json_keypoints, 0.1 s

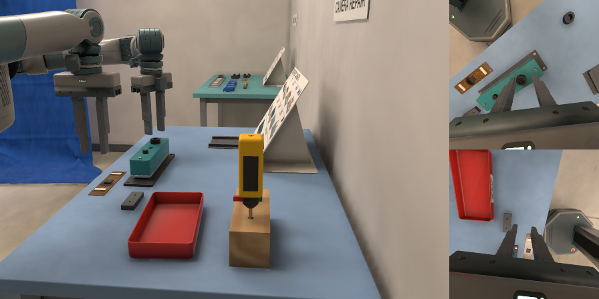R 479 -344 148, 0 0 -100, -98 19 0, 34. L 585 -30 110, 0 0 -100, 62 78 0, 44. Camera 695 -1205 402, 8 95 -30, 100 -9 0
{"right": {"points": [478.9, -343.4, 268.0, 505.5, -349.0, 148.1, 452.6, -338.6, 147.9]}, "left": {"points": [585.2, -30.0, 230.3, 604.9, -5.1, 110.2, 565.2, -55.2, 110.3]}}

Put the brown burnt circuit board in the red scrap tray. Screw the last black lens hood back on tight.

{"right": {"points": [472.6, -274.0, 249.9, 499.1, -279.0, 129.9, 446.2, -268.6, 129.9]}, "left": {"points": [581.9, 25.6, 233.3, 586.1, 57.2, 113.3, 577.4, -6.1, 113.3]}}
